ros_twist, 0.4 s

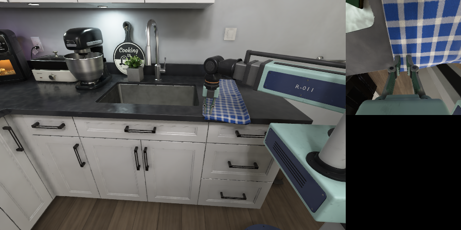R 380 393 932, 2 0 -100, -17 -98 0, 14. Base. Camera -343 531 1314, 87 5 -50, 6 -100 1

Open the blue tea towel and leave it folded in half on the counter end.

twist: {linear: {x: -0.003, y: 0.009, z: 0.065}, angular: {x: 0.00, y: 0.00, z: 0.00}}
gripper: {position: 0.031}
cmd_vel: {linear: {x: 0.000, y: 0.000}, angular: {z: 0.000}}
